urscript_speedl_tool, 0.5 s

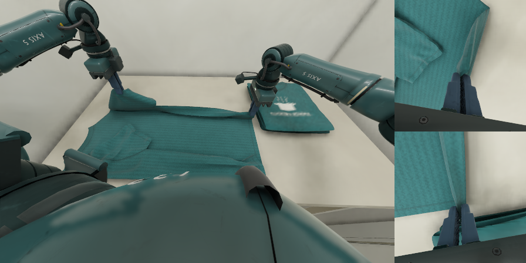R 225 374 395, 0 100 0, 2 0 100, 6. L -283 284 415, -1 100 0, 4 0 100, 3. Base. Head 20 52. Camera 433, 0 79 62, 100 0 0

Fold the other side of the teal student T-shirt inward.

speedl(in_tool([0.000, -0.036, 0.005, 0.00, 0.00, 0.00]), a=5) # right
rq_move(237) # right
speedl(in_tool([-0.001, -0.124, 0.031, 0.00, 0.00, 0.00]), a=5) # left
rq_move(252) # left
set_base([0.000, 0.000, 0.000])
set_head([0.00, 0.00])
